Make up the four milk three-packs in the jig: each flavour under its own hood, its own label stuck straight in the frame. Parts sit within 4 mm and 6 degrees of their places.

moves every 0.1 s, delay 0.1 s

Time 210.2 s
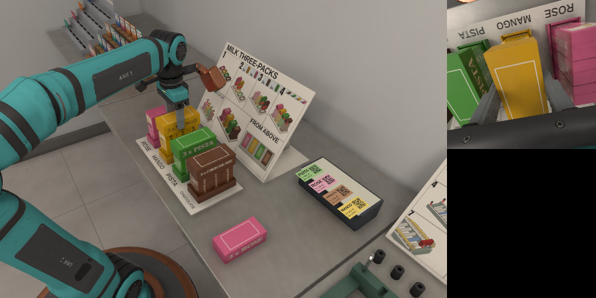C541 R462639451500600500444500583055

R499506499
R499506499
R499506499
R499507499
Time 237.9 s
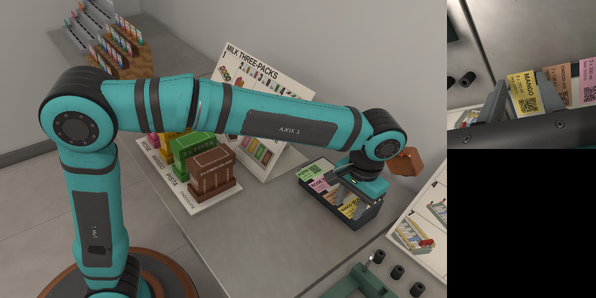C541 R574652378500600500444500583042

R490483505504512502500
R489488507506515503500
R487491508507518504500
R487492510508519504500
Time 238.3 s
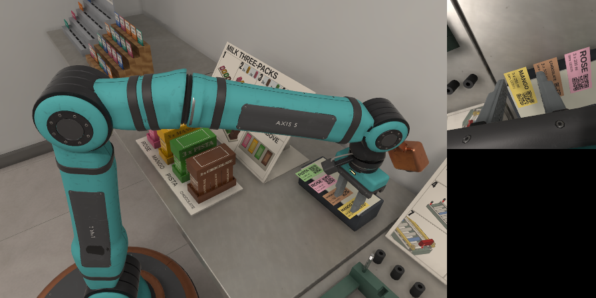C541 R572646379499600504454496589042

R486493510508520503500
R486494510509521502500
R486495510509521502500
R486495511509521502500
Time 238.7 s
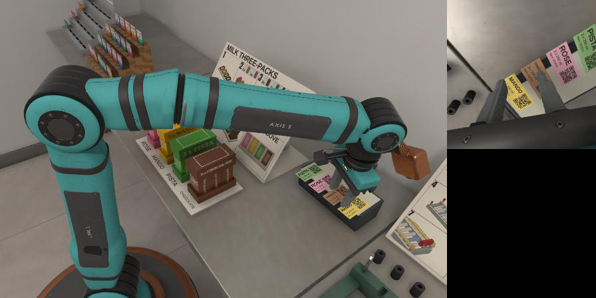C541 R568644382497599514475486596042

R487495511509520501500
R487494511509520500500
R487495511510520499500
R487495512511520499500
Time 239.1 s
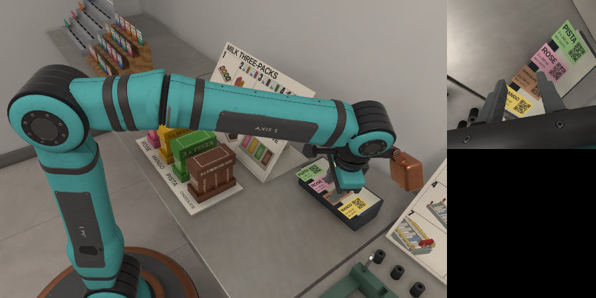C541 R564643386500597525500475597042

R487497512511520498500
R488498512512519498500
R489499511512518497500
R489499511513518496500
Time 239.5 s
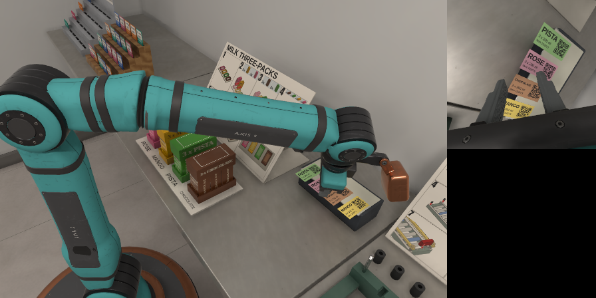C541 R560642390509593536521463590042

R489500512513518494500
R488502513514517493500
R489503513514516492500
R489504513514515492500
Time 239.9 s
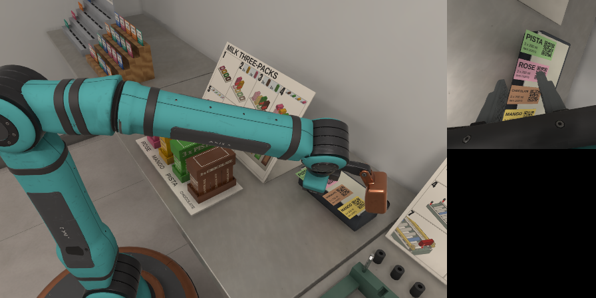C541 R556642394522586547536448578042

R490503512514515491500
R489503512514515490500
R489503511514515489500
R489503511514515489500
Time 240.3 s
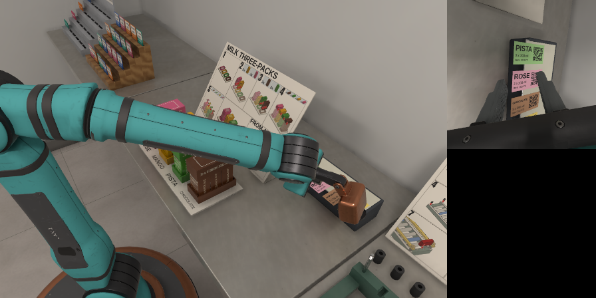C541 R553644398539574554543433561042

R490504510513514489500
R491504509512514489500
R492505508510513489500
R493505507510512489500
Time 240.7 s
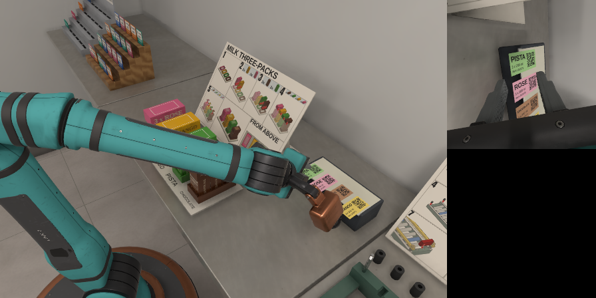C541 R550646402557560557542420542042

R494507507508510489500
R496509506508508490500
R497510505507506491500
R499510504506505492500
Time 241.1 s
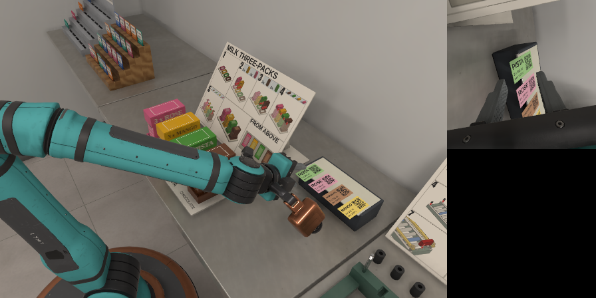C541 R548648404570546554536411528042

R499509503505504493500
R498507503504504494500
hold
hold
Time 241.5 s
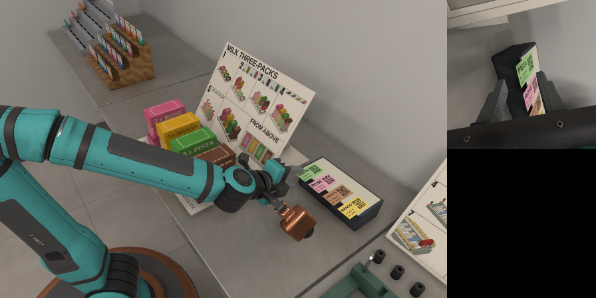C541 R548652406577536553530407521042

R499500500
hold
hold
hold
